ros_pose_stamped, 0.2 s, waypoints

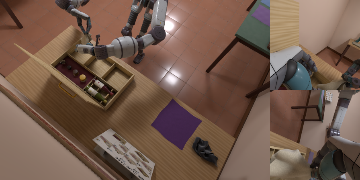R 741 -13 1118, 53 62 -58, -75 66 1, 0, tips 19 49 153, 30 66 156, 6 59 153. L 829 50 1091, -51 -54 -67, -75 65 4, 50, tips 21 -23 153, 30 -93 154, 6 -93 155. Base. Camera 1331 777 2197, -37 -18 -91, -59 81 8
right_pose: {position: {x: 0.7414, y: -0.0134, z: 1.1180}, orientation: {x: -0.367, y: 0.808, z: 0.193, w: 0.418}}
right_gripper: {position: 0.0000}
right_thumb: {thumb_x: 0.0190, thumb_y: 0.0490, thumb_z: 0.1535}
right_index: {index_x: 0.0298, index_y: 0.0660, index_z: 0.1558}
right_middle: {middle_x: 0.0062, middle_y: 0.0592, middle_z: 0.1531}
left_pose: {position: {x: 0.8289, y: 0.0496, z: 1.0911}, orientation: {x: 0.387, y: -0.827, z: 0.151, w: 0.379}}
left_gripper: {position: 0.0500}
left_thumb: {thumb_x: 0.0211, thumb_y: -0.0228, thumb_z: 0.1531}
left_index: {index_x: 0.0298, index_y: -0.0930, index_z: 0.1545}
left_middle: {middle_x: 0.0057, middle_y: -0.0933, middle_z: 0.1545}
base: {forward: 0.0000, left: 0.0000, turn_left: 0.000}

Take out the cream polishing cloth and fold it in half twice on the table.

right_thumb: {thumb_x: 0.0224, thumb_y: 0.0626, thumb_z: 0.1494}
right_index: {index_x: 0.0289, index_y: 0.0548, index_z: 0.1523}
right_middle: {middle_x: 0.0058, middle_y: 0.0586, middle_z: 0.1531}
left_pose: {position: {x: 0.8254, y: 0.0466, z: 1.0866}, orientation: {x: 0.387, y: -0.827, z: 0.151, w: 0.379}}
left_gripper: {position: 0.0502}
left_thumb: {thumb_x: 0.0212, thumb_y: -0.0237, thumb_z: 0.1531}
left_index: {index_x: 0.0297, index_y: -0.0930, index_z: 0.1544}
left_middle: {middle_x: 0.0057, middle_y: -0.0931, middle_z: 0.1545}
